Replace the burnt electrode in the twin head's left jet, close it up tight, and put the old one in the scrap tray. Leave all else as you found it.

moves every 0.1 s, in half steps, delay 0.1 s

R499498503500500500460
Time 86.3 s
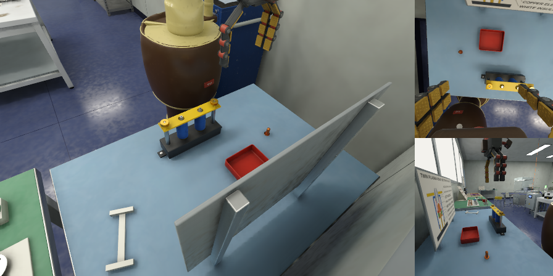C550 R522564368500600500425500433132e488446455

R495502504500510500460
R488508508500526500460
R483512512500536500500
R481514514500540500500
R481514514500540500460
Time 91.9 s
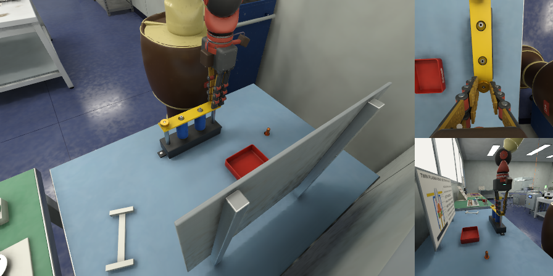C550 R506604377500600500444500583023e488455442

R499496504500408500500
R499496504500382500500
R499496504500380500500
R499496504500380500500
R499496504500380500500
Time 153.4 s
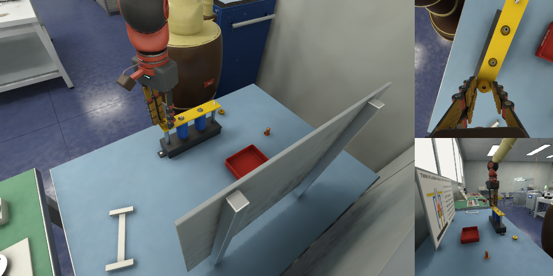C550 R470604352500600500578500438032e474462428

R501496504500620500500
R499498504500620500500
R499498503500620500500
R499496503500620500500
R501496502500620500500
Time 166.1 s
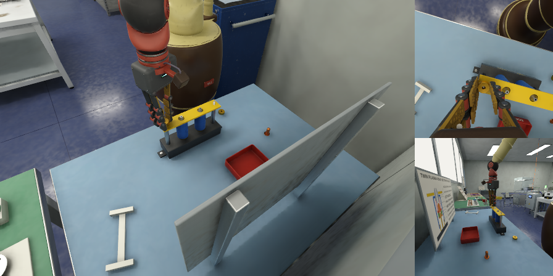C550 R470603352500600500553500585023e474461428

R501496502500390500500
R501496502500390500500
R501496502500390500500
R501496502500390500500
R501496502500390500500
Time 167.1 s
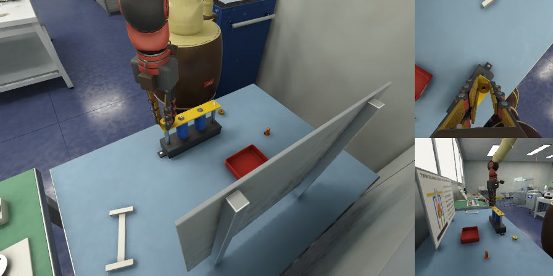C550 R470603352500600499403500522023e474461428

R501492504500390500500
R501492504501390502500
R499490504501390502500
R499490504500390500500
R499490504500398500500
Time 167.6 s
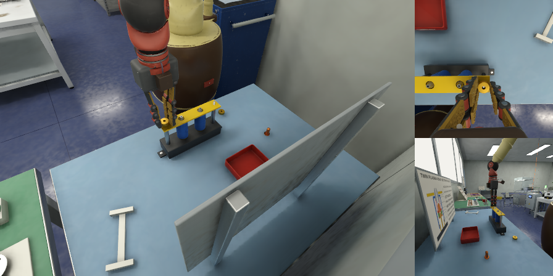C550 R470603352500600500425500433023e474461428

R499496503500434500500
R501498502500472500500
hold
hold
hold
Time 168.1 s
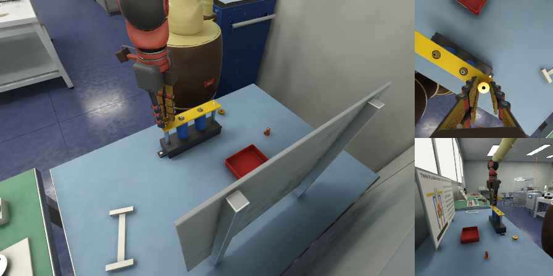C550 R470602352500600499465500406023e474461428

R499482504
R499468504
R499458503
R501460504
R501472502
R501486502
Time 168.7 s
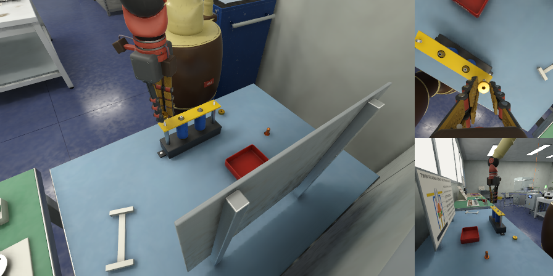C550 R470596352500600499465499406023e474458432

hold
hold
hold
R485496500
R469498495
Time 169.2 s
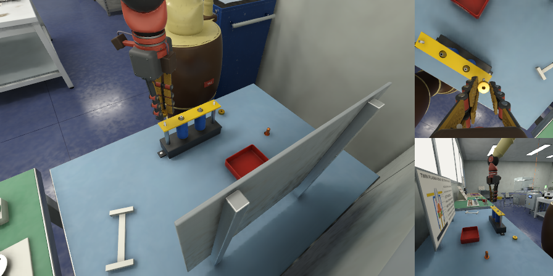C550 R470595352500600500465500406023e474458432

R442502489
R424506484
R414520481
R421538481
R442566489
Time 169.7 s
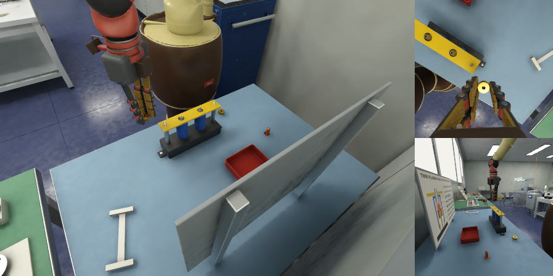C550 R455597348501600500465500406023e467460428

R465586494
R485598500
R497600503
R502596506
R501586504
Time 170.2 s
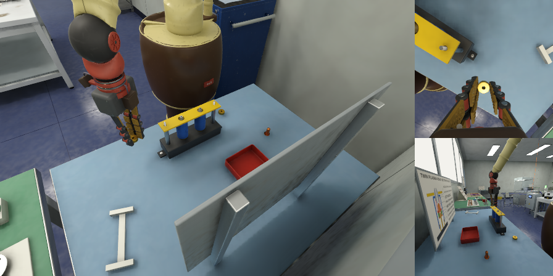C550 R446616346501600500465500406023e461472416

R503564503
R503544503
R503526503
R501516504
hold
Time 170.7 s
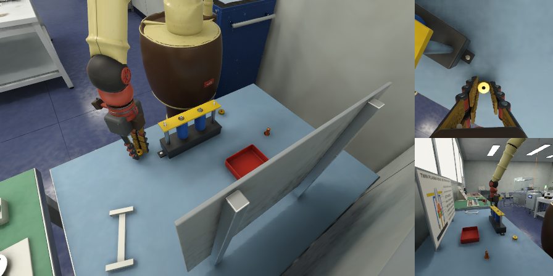C550 R447634346500600500465500406023e460481409

R499500503
hold
hold
hold
R501498502500500500514
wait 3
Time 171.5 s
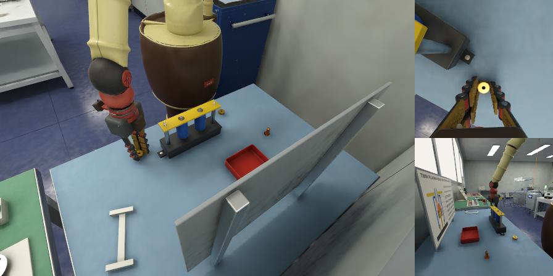C550 R447635346500600500465500406023e460482408

hold
hold
hold
hold
R501480502
R501462502500496500516
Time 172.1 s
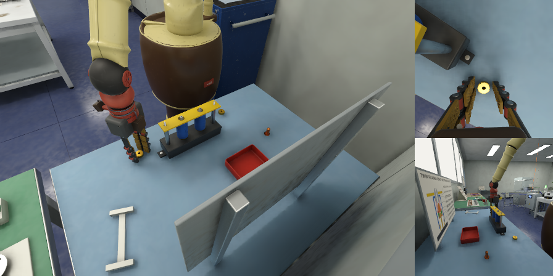C550 R447636346500600500465500406037e460482408

R501434502500484500500
R499416504500470500500
R499402503500464500500
R501400504501462502500
R503400503501460502500
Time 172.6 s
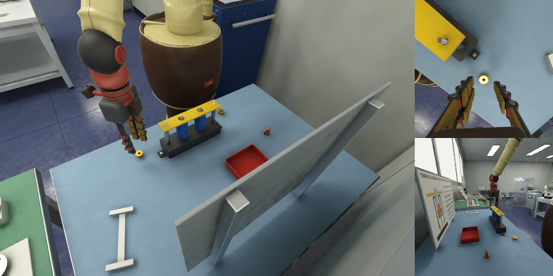C550 R447620346500600499481499402046e461473416

R511404507502460499500
R529412514502462499500
R551426524502462499500
R571450534500460500500
R581472540500460500500
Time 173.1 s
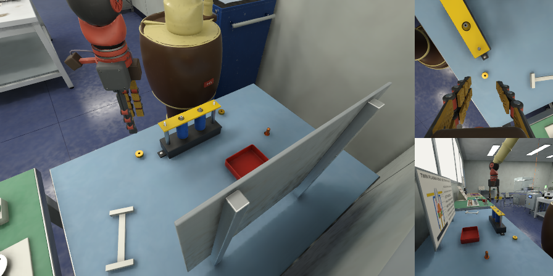C550 R452598349500600499515499401053e466461428

R587492544502462499500
R588498542502462499500
R588504542501462497500
R588508542501464497500
R581516540501476497500
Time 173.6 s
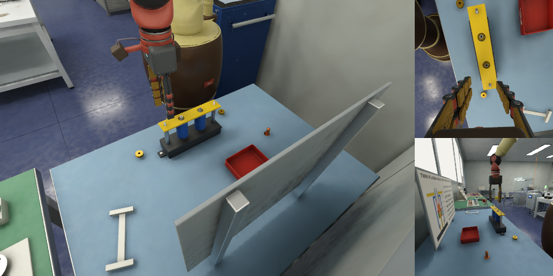C550 R474595358499600499547500412053e476456436

R569526535
R544536522
R520542511
R504538505
R499528503
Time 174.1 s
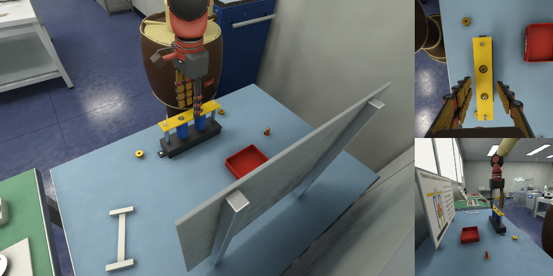C550 R488603364500600500556500417053e481458436

R499512503
R499502504498500501500
hold
R501496504500500500477
hold
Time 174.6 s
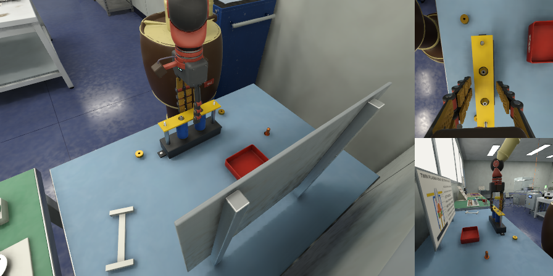C550 R488607364500600500556500417053e482459434

hold
hold
hold
hold
hold
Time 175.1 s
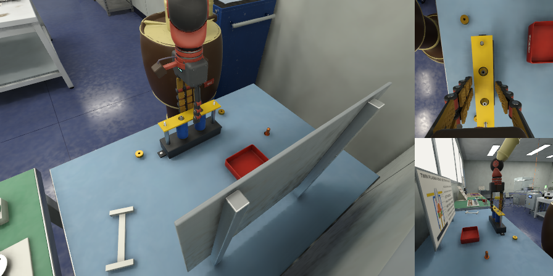C550 R488607364500600500556500417049e482459433

hold
hold
hold
hold
hold
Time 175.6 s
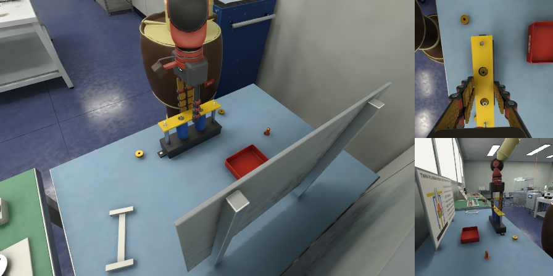C550 R488607365500600500556500417039e482459433

R501490502
R501480502
R501472502
R499468504
R499468503
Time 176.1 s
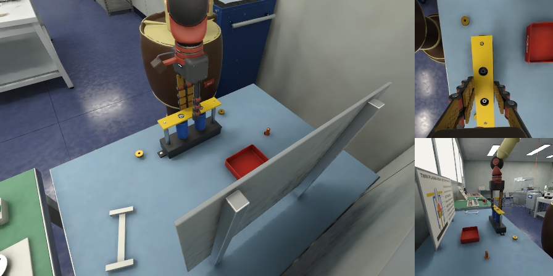C550 R488604364500600500556500417039e481458435

R499470503
hold
R501490502
hold
R501496502
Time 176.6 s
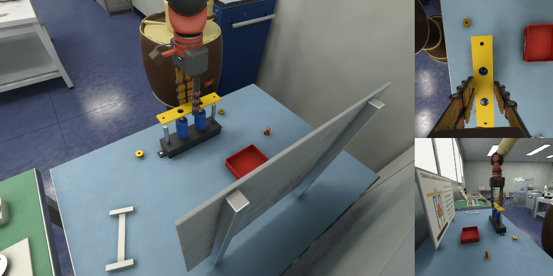C550 R488600364500600500556500417039e481456438

hold
hold
R498478501
R496462493498502501500
R488452474498516501500
R479458458500530500500
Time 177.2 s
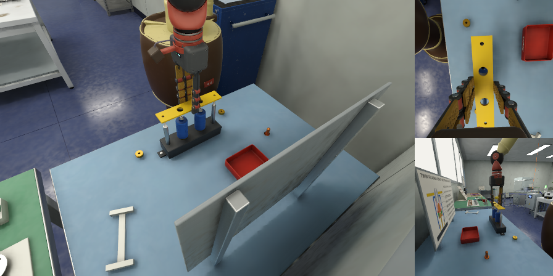C550 R488597364500600500556500417039e481455440

R470472442502538499500
R467490435500538500500
R467502433498540501500
R467506435498540501500
R468508437498540501500
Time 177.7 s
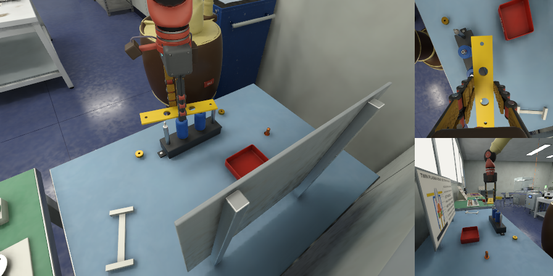C550 R481592349500600500529500404039e478458432

R466510437498540501500
R467510435498540501500
R468510437498538501500
R468510437498538501500
R468508437498540501500
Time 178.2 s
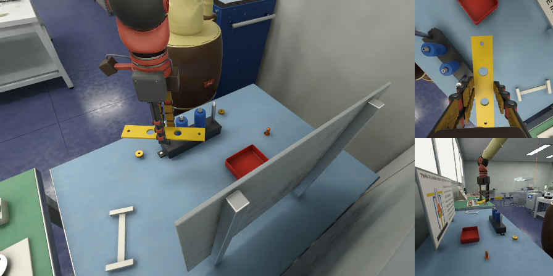C550 R472595333500600501494501400039e475466419

R468510437498540501500
R467510435498538501500
R467510435498538501500
R467510435498540501500
R468510437498540501500
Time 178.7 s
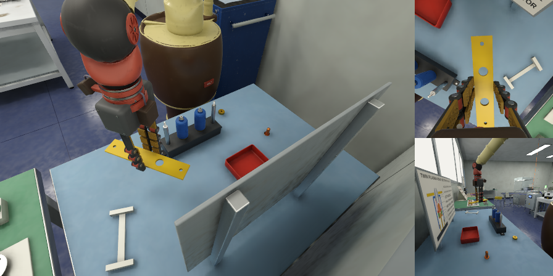C550 R464599316500600501461501408039e471476406

R468508437498540501500
R467510435498538501500
R468512437498538501500
R468520439498540501500
R470528442498540501500
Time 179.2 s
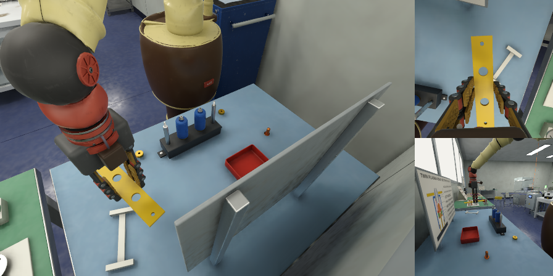C550 R456602299501600501432501427039e466490394

R474540449498540501500
R479550458498538501500
R485560473496538501500
R491566486496538501500
R497570497498540501500
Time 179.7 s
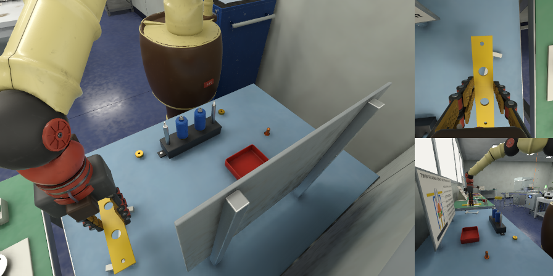C550 R449614286500600501411501454039e463508384

R499570503498538501500
R499560504498524501500
R501544504
R501528504
R501518504500500500500
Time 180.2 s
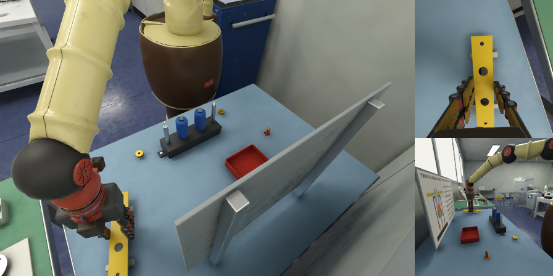C550 R449631285500600500403500477039e462518381

hold
R499498503
R499498504
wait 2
R501498504500500500515
R501498504500500500514
hold
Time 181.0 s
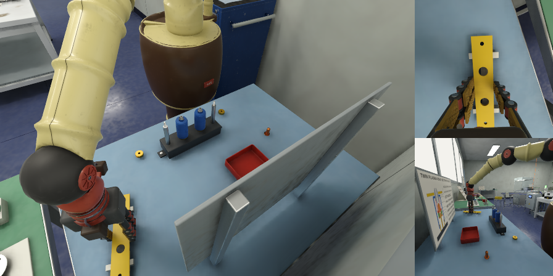C550 R449633285500600500403500478039e462520380

hold
hold
hold
hold
hold
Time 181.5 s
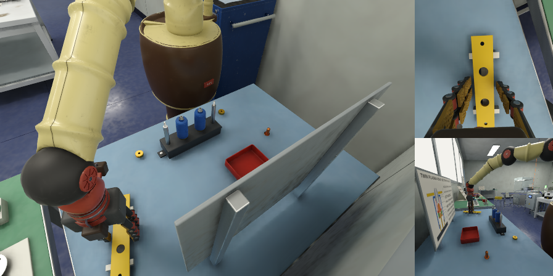C550 R449634285500600500403500477053e462520380

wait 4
R501494504
hold
hold
R499496504
hold
hold
R501476504
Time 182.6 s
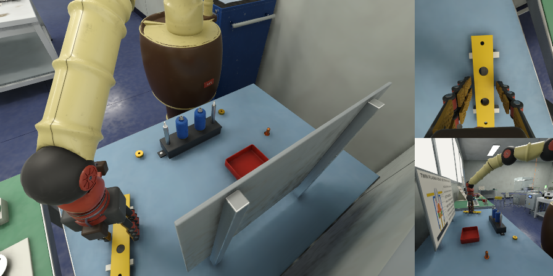C550 R449634285500600500403500477053e462520380

R502454506
R507424515
R514408531500498500493
R527406554500494500500
R540418575500490500500
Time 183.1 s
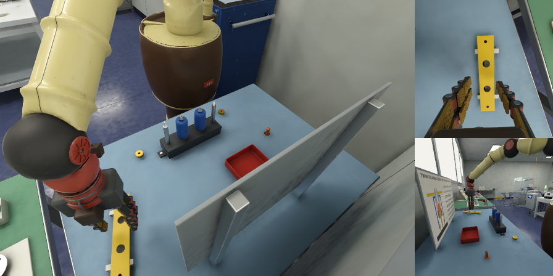C550 R451619289500600499403500477053e463509384

R550438593502484499500
R554450600502478499500
R555460602502476499500
R555462602502476499500
R555464604504474501500
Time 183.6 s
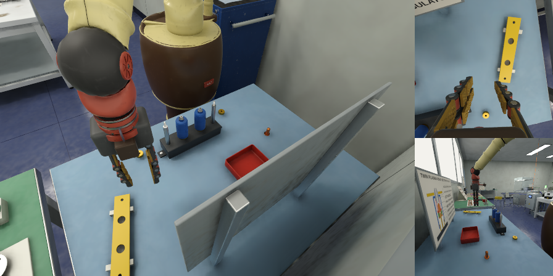C550 R463606311500600498408499461046e470483401

R555464604504474501500
R557464604502474499500
R555462604502476499500
R555462604502474499500
R555462604504474499500
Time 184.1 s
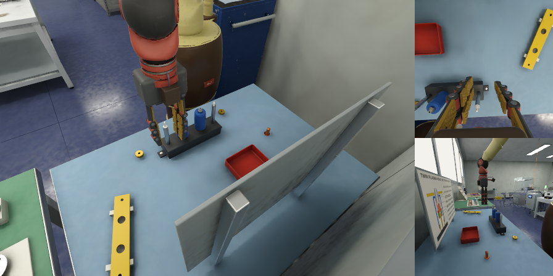C550 R477598337499600499418499443046e476466420

R555464604504474499500
R555468602502476499500
R552482601502476499500
R551502595502474499500
R537540572504474499500
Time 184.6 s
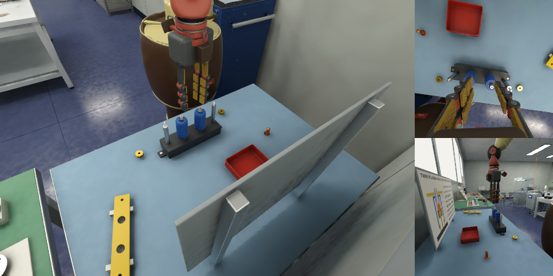C550 R490591359500600498431498428046e481454440

R524570543502476499500
R508582520504480499500
R504570505502484499500
R499548503
R499530504
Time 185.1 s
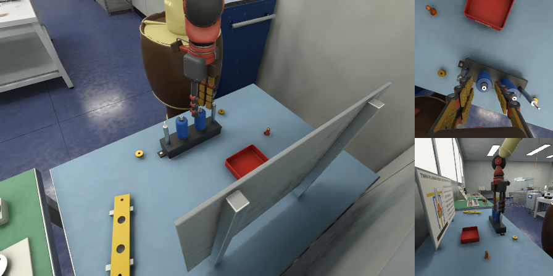C550 R495608369499600500447500415046e484458437

R499512504
hold
hold
R501496502500500500480
hold
Re501494491
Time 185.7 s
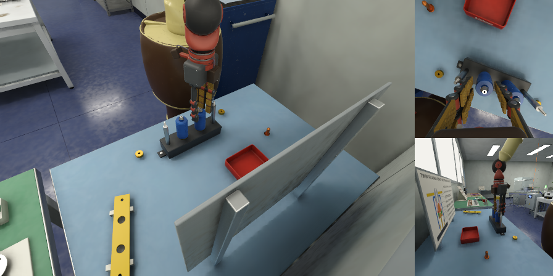C550 R495611369500600500447500415046e485460434

hold
hold
hold
hold
hold
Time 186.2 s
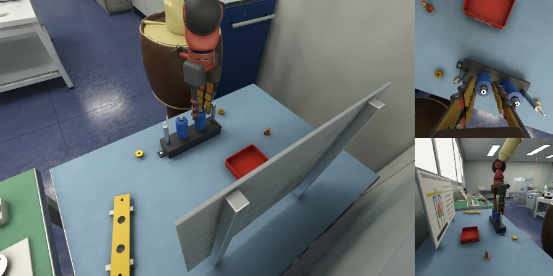C550 R495611369500600500447500415035e485460434

hold
hold
R501498504500454500500
R501498504500406500500
R502498506500380500500
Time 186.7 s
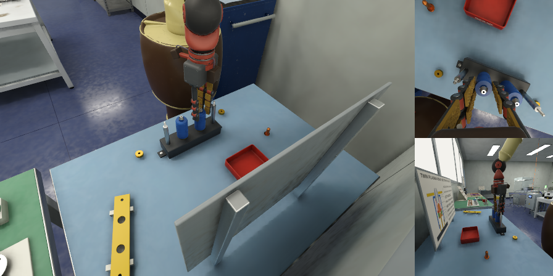C550 R495611369500600500448500415035e485460434

R502498506500378500500
R499498504500378500500
R499498504500378500500
R499498504500380500500
R499498504500380500500
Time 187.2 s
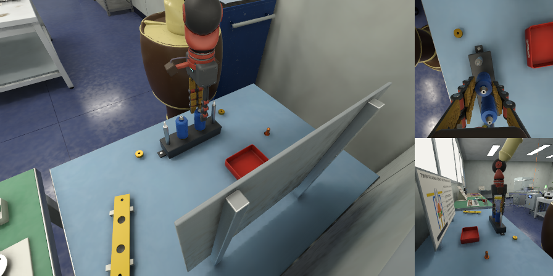C550 R495611369500600499554500416035e485460434

R499498504500380500500
R499498504500388500514
R499498504500428500509
R499498504501470502500
hold
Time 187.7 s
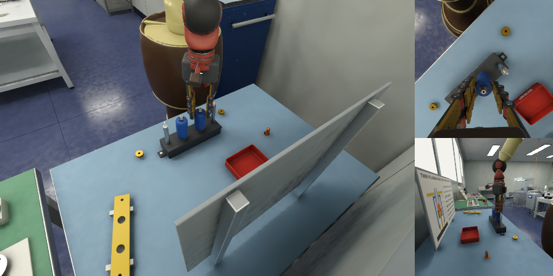C550 R495611369500600499599500489035e485460434

R501498504500500500500
R501496502
R501496502500508500500
R501496502500546500500
R501496502500588500500
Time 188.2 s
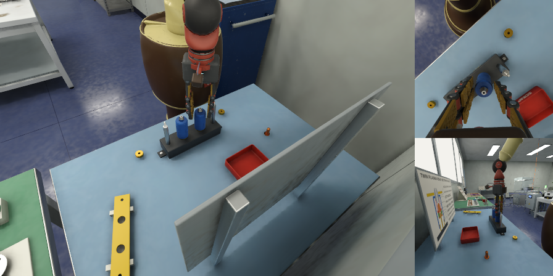C550 R495611369500600500600500493044e485460434

R499496503500614500500
R499496503500620500500
R501496502498620501500
R501498502498620501500
R501498504500620500500
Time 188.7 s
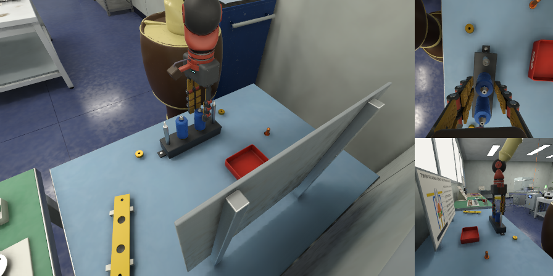C550 R495611369500600500556500417044e485460434

R499498504500620500500
R501496502500620500500
R501496502500620500500
R501496502500620500500
R499496503498620501500
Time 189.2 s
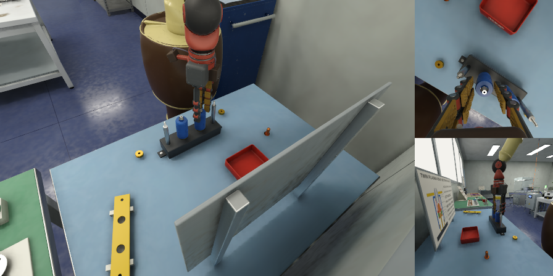C550 R495611369500600500457500410044e485460434

R499496503498620501500
R499496504500620500500
R501498504500620500500
R501498502500620500500
R501498502500620500500
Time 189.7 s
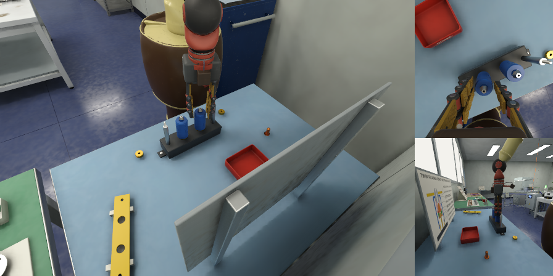C550 R495611369500600500400500492044e485460434

R499496503499620498500
R499496503498620501500
R501496502498620501500
R501496504500620500500
R501496504500620500500
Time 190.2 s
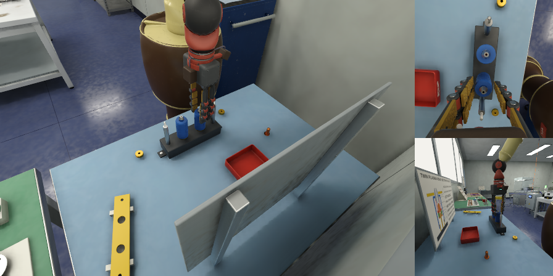C550 R495611369500600500435500576044e485460434

R499496503500620500500
R501498502498620501500
R501498502498620501500
R501496504498620501500
R501496502499620498500
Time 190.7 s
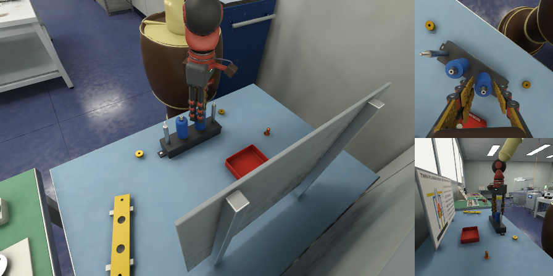C550 R495611369500600500542500591044e485460434

R499496503499612498500
R499498503500572500500
R501496504500530500500
hold
R501496502
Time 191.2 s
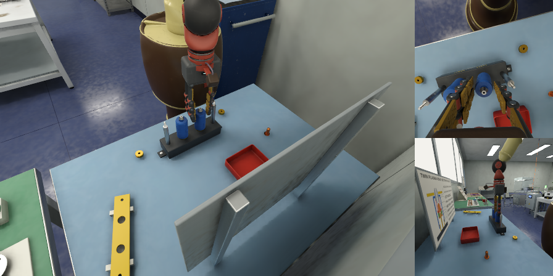C550 R495611369500600500592500538044e485460434

hold
hold
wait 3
R499498503498500501482
hold
hold
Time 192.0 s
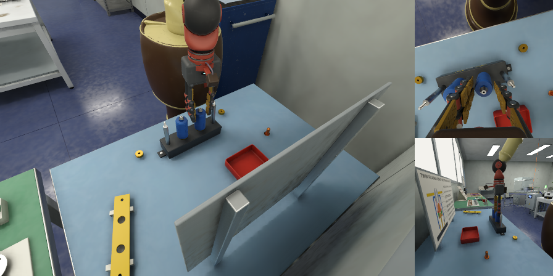C550 R495611369500600499592500538044e485460434

hold
hold
hold
hold
hold
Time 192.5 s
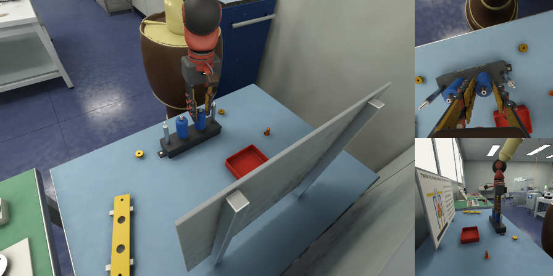C550 R495611369500600499592500538036e485460434

hold
hold
R501496502500474500500
R501496502501430502500
R501496502501396502500
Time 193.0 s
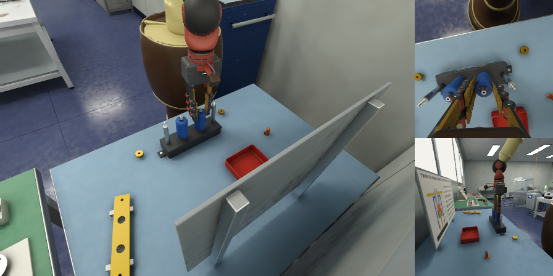C550 R495611369500600500590500543035e485460434

R501496502500382500500
R501496502500380500500
R501496502500380500500
R501496504500380500500
R501496504500380500500
